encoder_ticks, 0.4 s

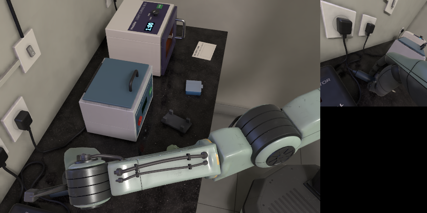R joints 13 68 29 -39 -91 100, 814 -310 32, 20 -8 -98, -37 -93 0, 19, tips 20 37 149, 31 74 150, 8 75 149, -14 51 68. Torso joints 405. Camera 830 120 732, -35 -58 -74, -86 52 0
2199,2823,2383,1609,1013,3184,19,20,37,149,31,74,150,8,75,149,-14,51,68,405

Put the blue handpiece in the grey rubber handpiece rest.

2199,2820,2394,1609,1008,3180,4,22,56,143,29,63,146,7,68,147,-14,51,68,453
